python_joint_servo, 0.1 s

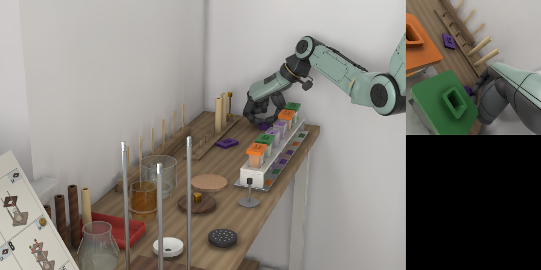R joints -9 20 81 27 -73 -65, 665 181 9, 19 -7 -98, 38 93 0, 2, tips 22 40 129, 24 68 130, 8 53 79, -14 50 71. Torso joints 653. Base. Camera -1054 955 681, 88 -30 -35, -32 -95 1
arm.servo_j([-0.150, 0.354, 1.405, 0.473, -1.271, -1.127])
arm.gripper.move(0.002)
arm.move_thumb(0.022, 0.040, 0.129)
arm.move_index(0.024, 0.068, 0.130)
arm.move_middle(0.008, 0.053, 0.079)
arm.move_ring(-0.014, 0.050, 0.071)
torso.move(0.653)
base.move(0.000, 0.000, 0.000)

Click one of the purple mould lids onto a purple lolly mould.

arm.servo_j([-0.151, 0.354, 1.408, 0.471, -1.274, -1.125])
arm.gripper.move(0.000)
arm.move_thumb(0.022, 0.044, 0.127)
arm.move_index(0.025, 0.065, 0.129)
arm.move_middle(0.008, 0.053, 0.078)
arm.move_ring(-0.014, 0.050, 0.069)
